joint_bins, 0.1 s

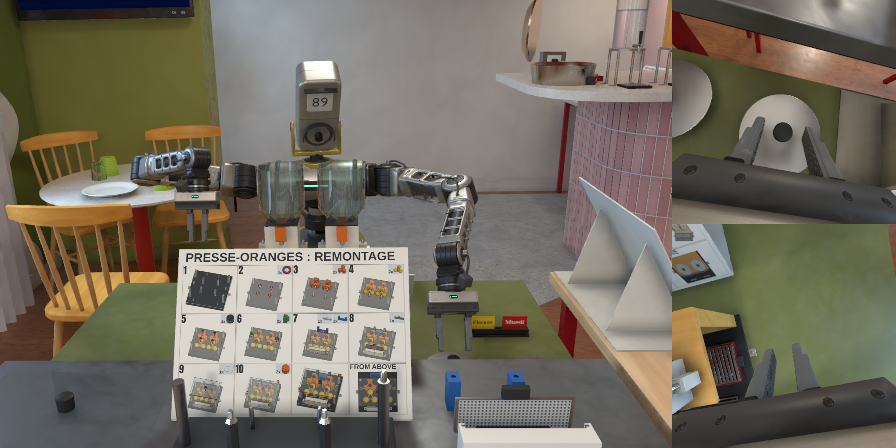R joints 129 75 -104 125 99 -93 49, 377 -300 221, 30 0 -96, 0 -100 0, 22. L joints 97 40 -117 61 91 -41 25, 678 336 63, 57 0 -82, -1 -100 -1, 49. Torso joints 235. Base. Camera 1909 116 762, -95 -3 -31, -3 100 -2

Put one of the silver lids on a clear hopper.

128 128 128 128 128 128 128 51 125 127 128 127 126 131 129 113 128 128 128 128
